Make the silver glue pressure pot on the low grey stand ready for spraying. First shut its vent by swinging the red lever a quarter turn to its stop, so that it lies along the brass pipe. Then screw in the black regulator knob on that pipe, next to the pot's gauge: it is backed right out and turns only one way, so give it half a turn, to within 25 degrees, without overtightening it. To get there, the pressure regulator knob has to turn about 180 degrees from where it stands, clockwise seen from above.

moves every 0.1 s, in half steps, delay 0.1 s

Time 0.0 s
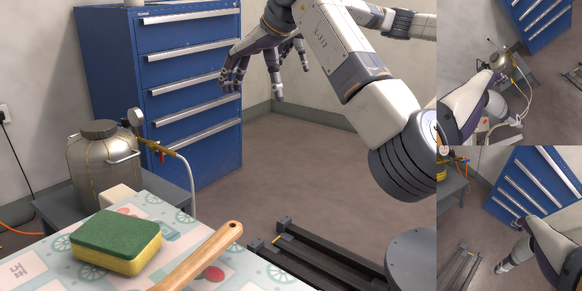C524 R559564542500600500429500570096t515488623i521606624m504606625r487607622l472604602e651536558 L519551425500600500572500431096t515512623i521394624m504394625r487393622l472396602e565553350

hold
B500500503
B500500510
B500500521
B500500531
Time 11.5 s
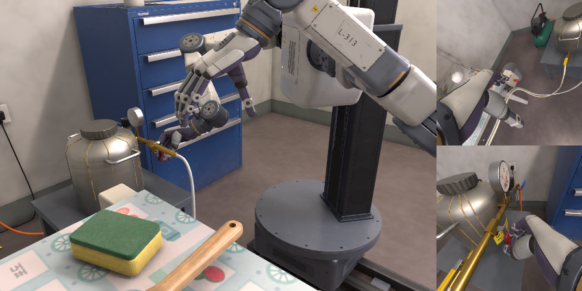C524 R451626504451571449428500570009t515536624i522558625m504562625r488555622l472556609e477555580 L499551392500600500599500514096t515512623i521394624m504394625r487393622l472396602e588553382

R502500499497502497500
R502500499495500495500
R504500499495500495500
R504500499495500495500
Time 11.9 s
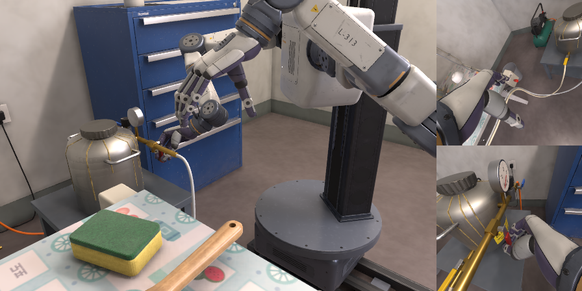C524 R451626504452571448429503570009t515537623i521558625m504563625r488555622l472556609e477555581 L499551392500600500599500514096t515512623i521394624m504394625r487393622l472396602e588553382

R506500498495500495500
R506498498495500495500
R506498498494500493500
R505498497494500493500
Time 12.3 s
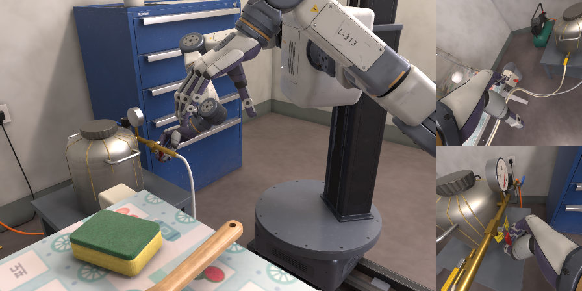C524 R451626503454571446429508570009t514537623i521558625m504563625r488555622l472556609e477555582 L499551392500600500599500514096t515512623i521394624m504394625r487393622l472396602e588553382

R507498496494500493500t504516494
R507498496492500492500
R508498498489500491500
R510498497489500491500
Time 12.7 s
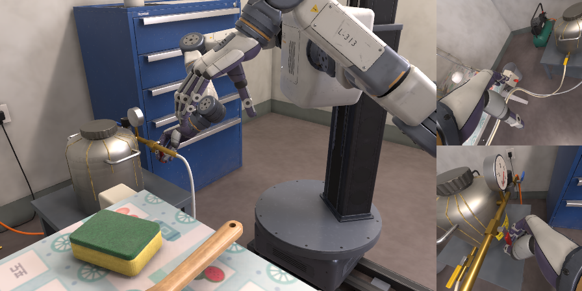C524 R452626503458570442430516569009t515537623i521558625m504563625r488555622l472556609e477555585 L499551392500600500599500514096t515512623i521394624m504394625r487393622l472396602e588553382

R509498495489500489500
R509498495486498485500
R509498494485498483500
R511496493485500483500
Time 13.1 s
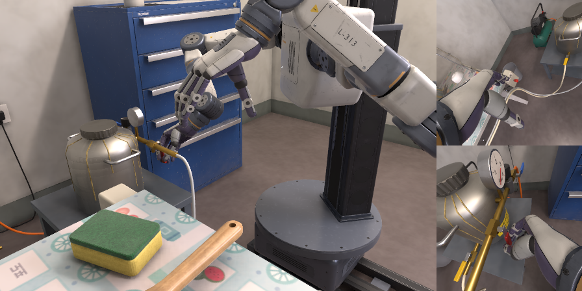C524 R453625501465568435431529567009t515537623i521558625m504563625r488555622l472556609e478555590 L499551392500600500599500514096t515512623i521394624m504394625r487393622l472396602e588553382

R511496493483500482500
R511496493483500482500
R511494493483500484500e504496524
R509494494483500484500
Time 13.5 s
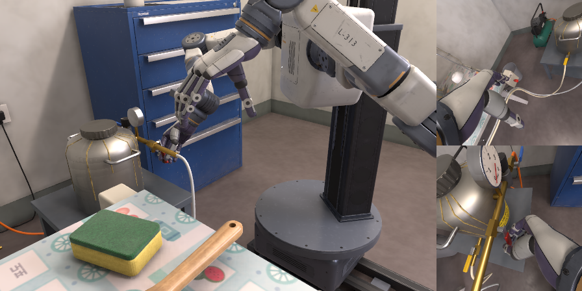C524 R455624500473564428436545563009t515537623i521558625m504563625r488555622l472556609e479555595 L499551392500600500599500514096t515512623i521394624m504394625r487393622l472396602e588553382

R509494494483500482500
R509494494483500482500
R507494494483498484500
R507494496483498484500
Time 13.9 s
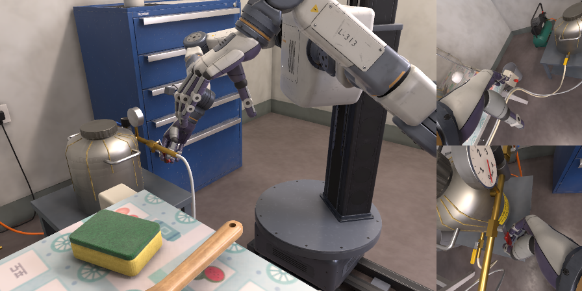C524 R456623499480558421442558558009t515537623i521558625m504563625r488555622l472556609e480556598 L499551392500600500599500514096t515512623i521394624m504394625r487393622l472396602e588553382

R509494495483500482500
R509492494483500482500
R509492494483500482500
R509490494483500484500
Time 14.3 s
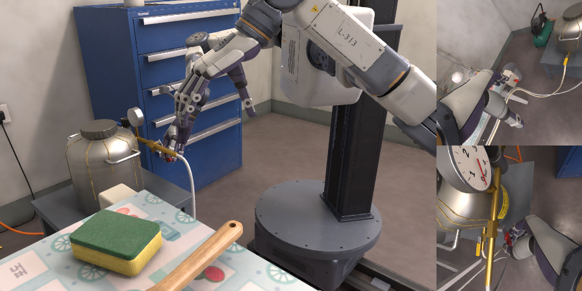C524 R457622497488549414451573548009t515537623i521558625m504563625r488555622l472556609e482557604 L499551392500600500599500514096t515512623i521394624m504394625r487393622l472396602e588553382

R509490494483500484500
R507490494483500482500
R505492497483500482500
R505492497483500484500e504496515
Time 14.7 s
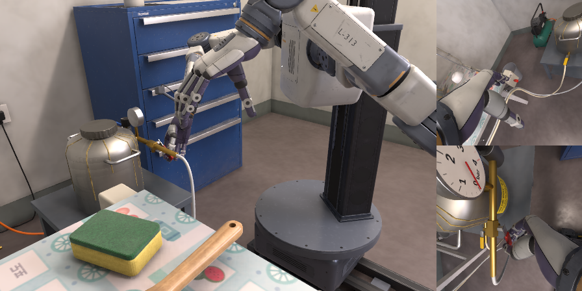C524 R458620496493539408461584539009t516537623i521558625m504563625r488555622l472556609e483557608 L499551392500600500599500514096t515512623i521394624m504394625r487393622l472396602e588553382

R507490494483500484500
R507490496483500482500
R507490496483498482500
R507490496483498484500
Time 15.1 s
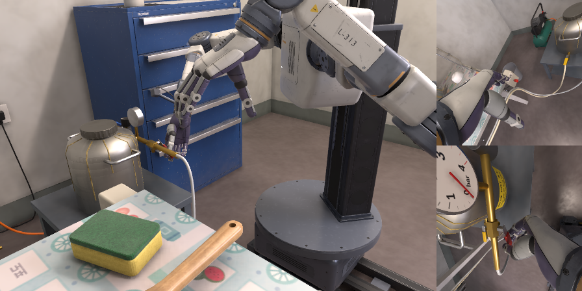C524 R459618496496530405471591530009t516537623i521558625m504563625r488555622l472556609e484557610 L499551392500600500599500514096t515512623i521394624m504394625r487393622l472396602e587553382

R507490496483500484500
R505490497484500486500
R505492497486500487500m500491497
R505494497491500490500
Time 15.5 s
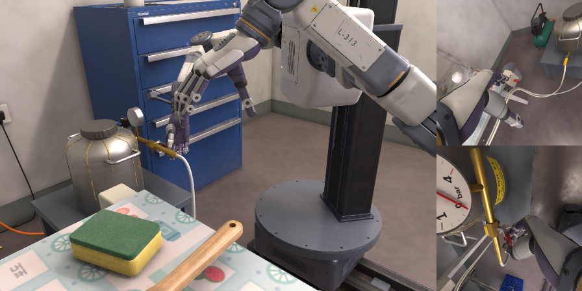C524 R459616495500517402483597517008t516537623i521558625m504563625r488555622l472556609e485558613 L499551392500600500599500514096t515512623i521394624m504394625r487393622l472396602e587553382

R503494497
R503496497
hold
hold
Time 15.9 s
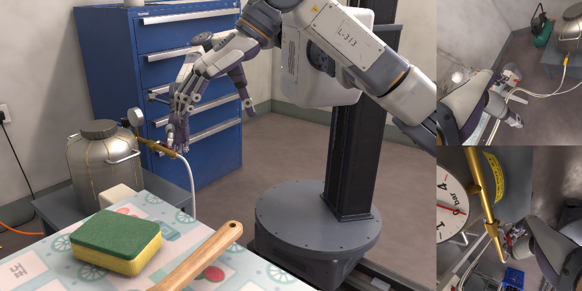C524 R459615495500515401486598515008t516537623i521558625m504563625r488555622l472556609e486558613 L499551392500600500599500514096t515512623i521394624m504394625r487393622l472396602e588553382

R505496497497500497500
R505494497492500494500
R505492497489500491500t501515495
R506492498491500490500e503502505
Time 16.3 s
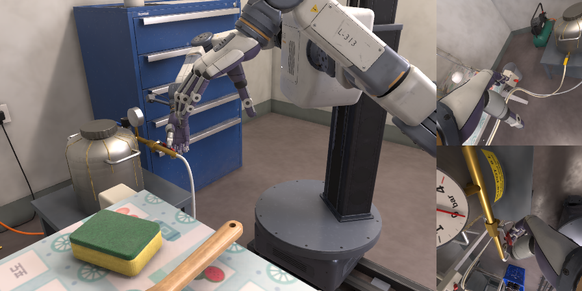C524 R460614495500510401490599510008t517538623i521557625m504563625r488555622l472556609e486559614 L499551392500600500599500514096t515512623i521394624m504394625r487393622l472396602e588553382

R504492499491500490500
R504492499492500492500
R504494501492500494500
R504494501495498495500
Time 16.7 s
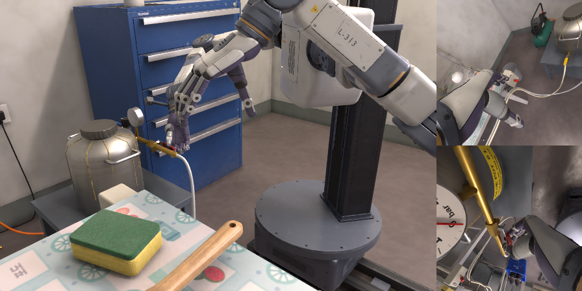C524 R460613495501505400496600505007t517538623i521557625m504563625r488555622l472556609e487560615 L499551392500600500599500514096t515512623i521394624m504394625r487393622l472396602e588553382

R504496501495498495500
R504496501494500493500t499514494m500491496
R504496501494500493500
R504494501495500495500
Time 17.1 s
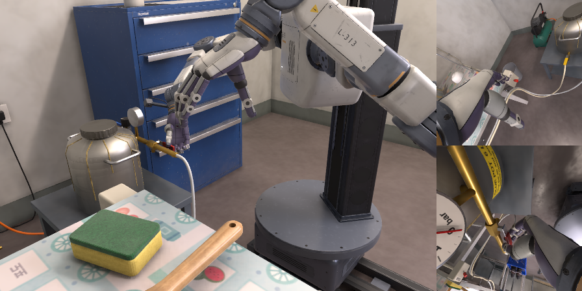C524 R460613495501501400499600501007t517538623i521557625m504563625r488555622l472556609e488562616 L499551392500600500599500514096t515512623i521394624m504394625r487393622l472396602e588553382

R506494500495500495500
R506494500495500495500
R506494500495500495500
R506494498495500495500t498514495
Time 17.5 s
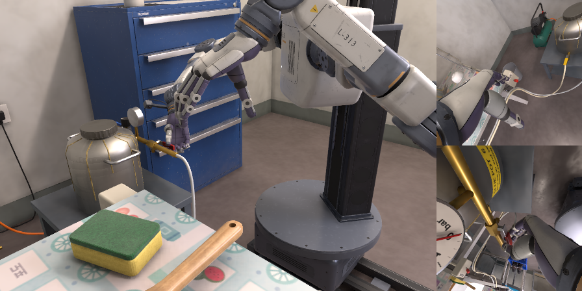C524 R460612495501498400502600498007t517538623i521557625m504563625r488555622l472556609e489565616 L499551392500600500599500514096t515512623i521394624m504394625r487393622l472396602e588553382

R502498499500500500500
R504498499500500500500
hold
hold
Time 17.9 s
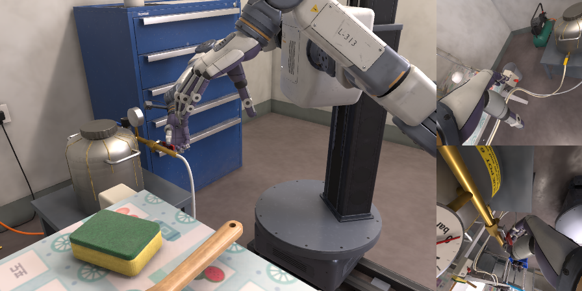C524 R460612495501497400503600497007t516538623i521556625m504563625r488555622l472556609e490566616 L499551392500600500599500514096t515512623i521394624m504394625r487393622l472396602e588553382

hold
hold
R500500500500500500500
hold
hold
R502498501
hold
R500500500
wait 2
Rt498515494i500494497
Rt499510497i500496499m500495499
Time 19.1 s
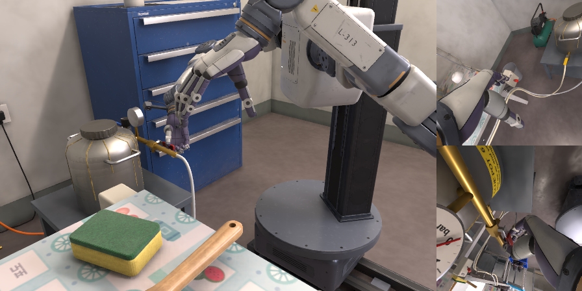C524 R459612494501497400503600497006t515537623i521555624m503563625r488555622l472556609e490566616 L499551392500600500599500514096t515512623i521394624m504394625r487393622l472396602e588553382

Rt500502499i500499500m500499500
Rt500498500i500502500m500501500r500502500l500502500
Rt500496500i500503500m500503500r500504500l500504500
Rt500493500i500509500m500506500r500509500l499509500
Rt500484500i500519500m500514500r500518500l500518500
Rt500487501i500516501m500510500
